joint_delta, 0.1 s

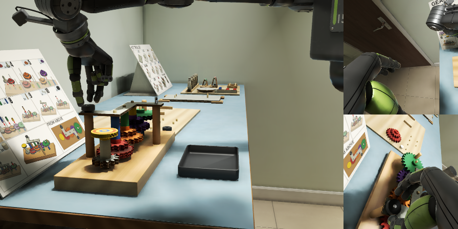R joints 92 21 -107 48 86 -112 153, 561 -297 985, 0 0 -100, -62 -78 0, 37, tips 15 21 124, 24 73 125, 6 73 125, -10 40 66, -22 39 59. L joints 108 5 -63 95 71 -116 81, 424 -45 1272, 0 0 -100, -100 0 0, 96, tips 15 12 123, 21 -106 124, 4 -106 125, -13 -107 122, -28 -104 102. Torso joints 472. Base. Camera 665 492 1108, -35 -91 -20, -93 36 0

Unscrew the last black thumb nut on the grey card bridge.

R489492490488503516499501t500500500i500500500m500500500r500500500l500500500 L501499500500500500500500 B500500500
